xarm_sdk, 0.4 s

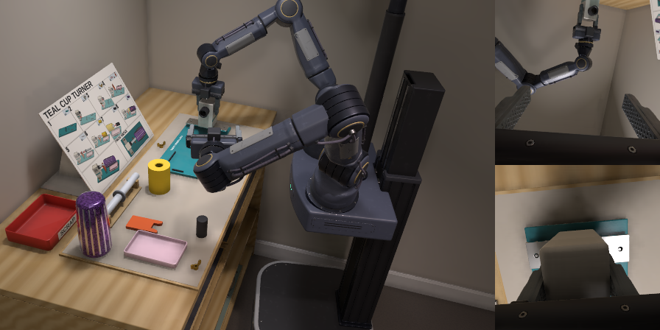R 501 -257 102, -2 -14 -99, -99 17 0, 56. L 422 226 289, 10 -99 -7, 99 11 -4, 110. Base. Camera 313 1292 892, 1 -84 -55, -99 -7 9
right.set_servo_cartesian([500.7, -256.7, 101.7, -179.7, -8.0, -99.8])
right.set_gripper_position(432)
left.set_servo_cartesian([422.5, 225.7, 289.0, -150.9, 85.4, 125.1])
left.set_gripper_position(850)
base.move(0.0, 0.0, 0.0)

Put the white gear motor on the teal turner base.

right.set_servo_cartesian([500.8, -254.9, 100.4, -179.6, -8.1, -99.6])
right.set_gripper_position(354)
left.set_servo_cartesian([422.0, 226.0, 289.2, -151.9, 85.5, 124.2])
